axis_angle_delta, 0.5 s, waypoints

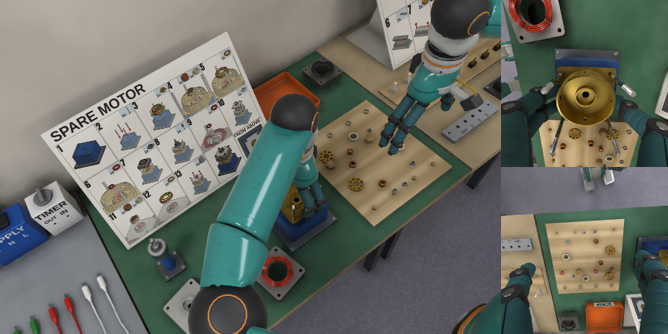R 400 -256 192, 0 0 -100, 25 97 0, 126, tips 0 -75 145, 12 74 146, -12 74 146. L 521 -47 89, -1 0 -100, 96 -26 -1, 65, tips 0 44 146, 12 -38 146, -12 -38 147. Base. Camera 277 262 778, 44 -36 -82, -75 -65 -11

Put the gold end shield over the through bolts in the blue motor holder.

right position: 0.0 0.0 0.0; index: 0.0 -0.1 0.1; middle: 0.0 0.0 0.0
left position: 0.0 0.0 -0.6; rotation: -0.22 0.23 0.95 0.1; gripper: 7.1; thumb: 0.0 0.4 0.0; index: 0.0 -0.4 0.0; middle: 0.0 -0.4 0.0
